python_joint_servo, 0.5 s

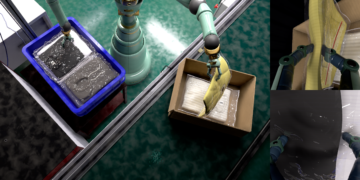R joints 61 90 -123 103 36 -27 -79, 180 -433 208, 15 -15 -98, -67 71 -21, 67, tips 0 -40 96, 0 38 96. L joints 105 47 -88 50 70 -49 58, 625 401 627, 81 22 -55, -29 -67 -68, 1, tips 0 9 95, 0 -3 96. Torso joints 384. Camera 974 -11 1486, -33 4 -94, 2 100 4
right.servo_j([1.068, 1.566, -2.143, 1.803, 0.622, -0.474, -1.377])
right.gripper.move(0.067)
right.move_thumb(0.000, -0.040, 0.096)
right.move_index(0.000, 0.038, 0.096)
left.servo_j([1.838, 0.824, -1.541, 0.872, 1.213, -0.850, 1.021])
left.gripper.move(0.001)
left.move_thumb(0.000, 0.009, 0.095)
left.move_index(0.000, -0.003, 0.096)
torso.move(0.384)

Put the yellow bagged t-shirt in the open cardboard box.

right.servo_j([1.068, 1.564, -2.143, 1.800, 0.623, -0.474, -1.378])
right.gripper.move(0.054)
right.move_thumb(0.000, -0.032, 0.097)
right.move_index(0.000, 0.027, 0.097)
left.servo_j([1.789, 0.843, -1.598, 1.252, 0.922, -1.029, 1.584])
left.gripper.move(0.000)
left.move_thumb(0.000, -0.002, 0.089)
left.move_index(0.000, 0.016, 0.083)
